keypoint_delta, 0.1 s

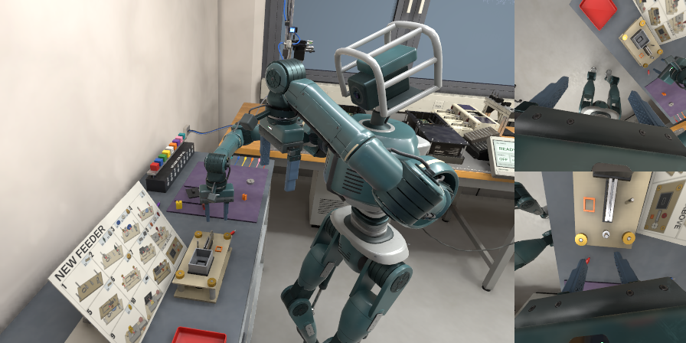R -104 690 914, 0 100 -1, -98 0 -18, 49. L 61 348 634, 0 100 0, -41 0 91, 110. Base. Camera 824, 3 48 88, 100 -5 0

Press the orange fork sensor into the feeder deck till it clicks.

R511505547478499502522499499 L500500500 B500500500
